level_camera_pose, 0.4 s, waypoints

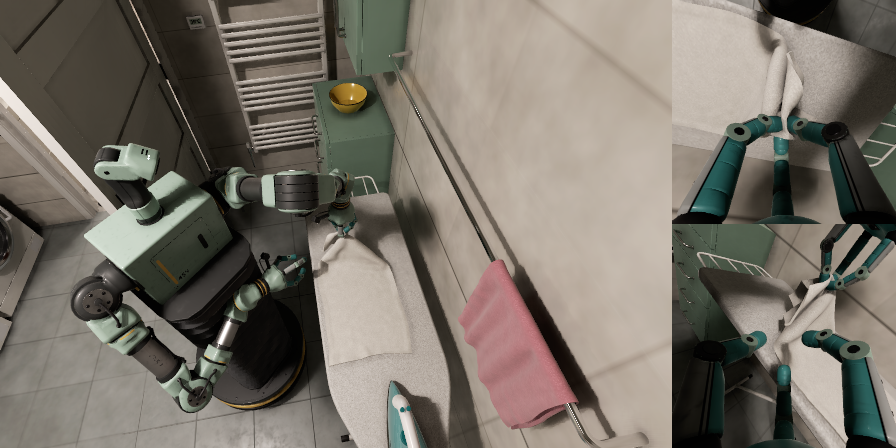R -175 1039 610, 69 26 68, 70 0 -71, 47, tips 0 -31 147, 28 16 146, -27 16 146. L -22 976 698, 0 100 0, -81 0 59, 5, tips 0 10 145, 7 -4 145, -9 -9 141. Camera 2005, -4 80 60, 100 4 0
R456760402569526568570500429047t500500500i500500500m500500500 L495744425500600500419500559005t500500500i500500500m500500500

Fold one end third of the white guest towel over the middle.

R458757409571523567569500427044i498500500m501499500 L494741426500600500430500572016t500477485i471517475m517514486
